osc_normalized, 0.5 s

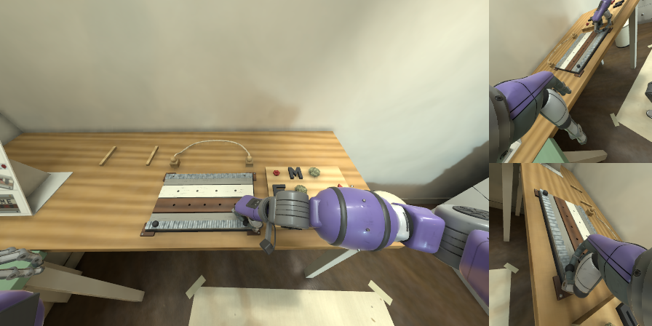R 379 -7 -6, 1 1 -100, 64 77 1, 7, tips 19 31 107, 19 61 108, 7 45 63, -10 43 55. L 190 458 108, 0 0 -100, -86 50 0, 93, tips 15 8 124, 21 -98 127, 4 -102 125, -12 -103 122. Base. Head 0 47. Camera 162 0 501, 69 0 -73, 0 -100 0

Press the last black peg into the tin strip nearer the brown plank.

[-0.002, -0.001, 0.004, 0.000, 0.000, 0.000, 0.65, -0.005, -0.038, -0.001, -0.010, 0.063, -0.001, 0.000, -0.011, 0.039, 0.000, -0.014, 0.036, 0.000, 0.000, 0.000, 0.000, 0.000, 0.000, -0.95, 0.000, 0.000, 0.000, 0.000, 0.000, 0.000, 0.000, 0.000, 0.000, 0.000, 0.000, 0.000, 0.000, 0.000, 0.000, 0.000, 0.000]
